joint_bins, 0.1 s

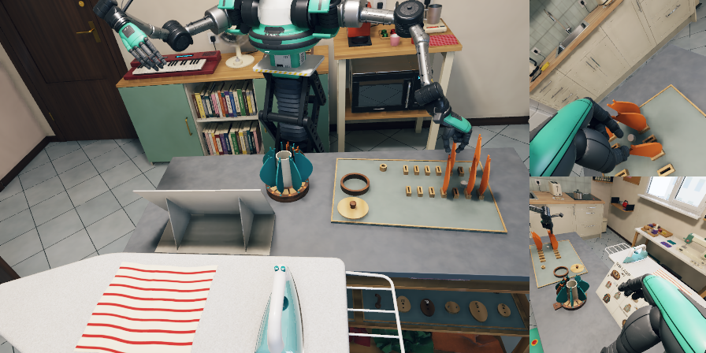R joints 81 26 -21 54 82 -113 -18, 533 -213 1339, -34 26 -90, 59 81 1, 96, tips 15 -12 123, 21 106 124, 4 106 125, -13 107 122, -28 104 102. L joints 75 90 -99 73 58 -69 102, 306 739 996, 0 -1 -100, 26 -97 1, 5, tips 15 -32 125, 16 -61 126, 6 -43 74, -10 -40 66, -21 -39 59. Torso joints 407. Base. Camera 1414 710 1764, -65 -42 -63, -45 88 -13

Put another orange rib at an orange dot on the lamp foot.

128 128 128 128 128 128 128 255 128 128 128 128 128 128 128 128 128 128 128 128 128 128 128 127 127 128 127 128 129 128 13 128 128 128 128 128 128 128 128 128 128 128 128 128 128 128 128 128 128 128
